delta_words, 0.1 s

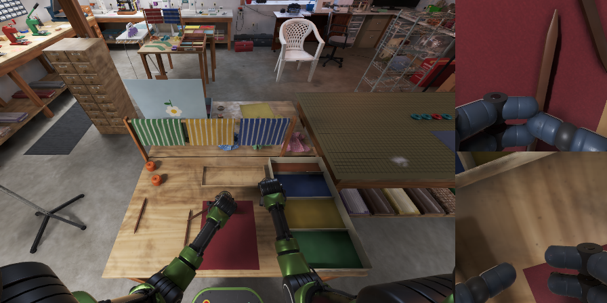R 188 865 444, -1 100 0, -23 0 -97, 22, tips 0 -20 130, 12 19 131, -12 19 131. L -12 895 388, 1 100 1, -5 -1 100, 0, tips 0 6 128, 12 -4 130, -12 -3 130. Base. Head 0 48. Camera 941, 0 74 67, 100 0 0

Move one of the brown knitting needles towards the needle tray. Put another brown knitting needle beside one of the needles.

R right 0 open 1t500500500i500499500m500500500 L left 35 up 14 away 6 ccw 8 tipleft 1 open 1t500499499i500501500m500501500 B500500500 E499500
